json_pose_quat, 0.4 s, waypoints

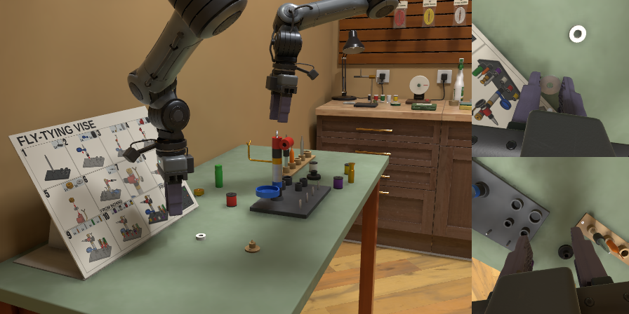R 330 -357 207, 11 8 -99, 59 -81 0, 48. L 477 72 72, 1 0 -100, -57 82 0, 25. Base. Camera 58 954 424, 29 -93 -24, -96 -29 -3
{"right": {"position": [0.330, -0.357, 0.207], "rotation": [0.022, -0.948, -0.311, -0.065], "gripper": 0.048}, "left": {"position": [0.477, 0.072, 0.072], "rotation": [0.003, -0.301, 0.953, 0.002], "gripper": 0.025}, "base": [0.000, 0.000, 0.000]}

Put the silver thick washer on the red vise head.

{"right": {"rotation": [0.022, -0.948, -0.311, -0.064]}, "left": {"position": [0.407, -0.019, 0.149], "rotation": [0.000, -0.065, 0.998, 0.000], "gripper": 0.000}}
